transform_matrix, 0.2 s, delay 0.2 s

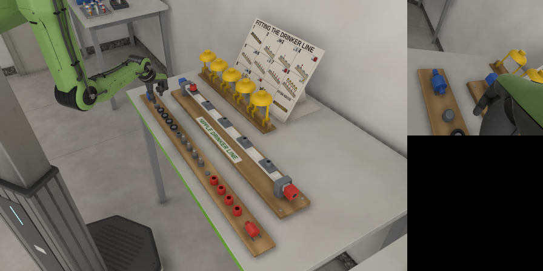R 455 -134 88, 0 1 -100, 100 4 0, 24, tips 15 19 125, 15 74 125, 6 43 74, -10 40 66. Base. Camera -457 -821 786, 68 37 -63, 43 -90 -7
matrix: -0.043 0.999 0.000 0.455 0.999 0.043 0.006 -0.134 0.006 0.000 -1.000 0.088; gripper: 0.024; thumb: 0.015 0.019 0.125; index: 0.015 0.074 0.125; middle: 0.006 0.043 0.074; ring: -0.010 0.040 0.066
base: 0.000 0.000 0.000

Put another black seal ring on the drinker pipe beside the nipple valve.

matrix: -0.044 0.999 -0.004 0.455 0.999 0.045 0.004 -0.135 0.004 -0.004 -1.000 0.074; gripper: 0.025; thumb: 0.014 0.019 0.124; index: 0.015 0.075 0.125; ring: -0.010 0.041 0.066
base: 0.000 0.000 -0.001
